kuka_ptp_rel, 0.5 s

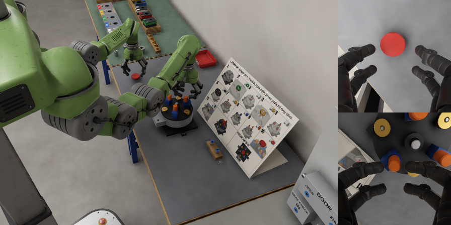R joints -20 43 15 47 132 131 28, 632 2 134, 0 0 -100, -56 83 0, 26, tips 19 -21 131, 18 21 131, -18 21 131, -18 -21 131. L joints 19 33 29 29 144 111 -101, 617 378 55, 0 0 -100, 69 -73 0, 58, tips 19 37 147, 18 -36 147, -18 -37 146, -18 37 146. Torso joints 801. Base. Camera -75 -721 1012, 46 55 -70, 76 -65 -1

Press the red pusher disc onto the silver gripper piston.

R: PTP_REL {A1 8.70, A2 -16.06, A3 15.51, A4 7.75, A5 -10.36, A6 14.12, A7 -19.07}
R: GRIP(26.2)
L: PTP_REL {A1 0.03, A2 0.25, A3 -0.26, A4 -0.14, A5 0.10, A6 -0.17, A7 0.06}
L: GRIP(58.2)
